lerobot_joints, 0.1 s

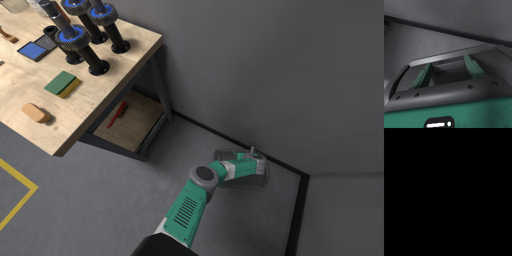R joints -6 43 88 50 -21 -61 88, 539 -184 459, 40 19 -90, 43 -90 0, 75. Torso joints 22. Base. Camera 250 26 1310, 32 17 -93, 46 -89 0
{"j1.pos": -6.4, "j2.pos": 43.4, "j3.pos": 88.3, "j4.pos": 49.9, "j5.pos": -20.6, "j6.pos": -61.1, "j7.pos": 87.7, "grip.pos": 68, "t1.pos": 21.7, "forward.pos": 0.0, "left.pos": 0.0, "turn_left.pos": 0.0}

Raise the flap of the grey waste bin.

{"j1.pos": -7.0, "j2.pos": 43.3, "j3.pos": 88.7, "j4.pos": 51.0, "j5.pos": -19.9, "j6.pos": -61.9, "j7.pos": 87.1, "grip.pos": 65, "t1.pos": 21.8, "forward.pos": -0.2, "left.pos": 0.0, "turn_left.pos": 0.0}
